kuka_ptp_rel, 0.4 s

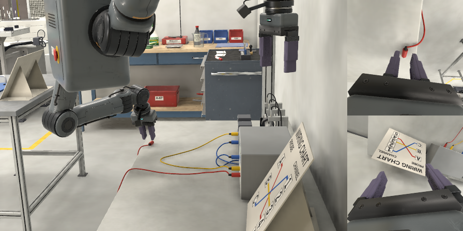R joints -10 135 20 120 -68 40 140, 389 -367 453, 0 0 -100, 0 100 0, 94. L joints -22 -1 28 119 -3 -78 28, 319 466 48, 25 28 -93, -75 66 0, 28. Torso joints 559. Base. Camera -266 -1352 643, 35 90 -26, 93 -37 -3

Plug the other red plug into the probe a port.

L: PTP_REL {A1 1.29, A2 0.23, A3 0.65, A4 -1.78, A5 -0.32, A6 0.53, A7 -0.44}
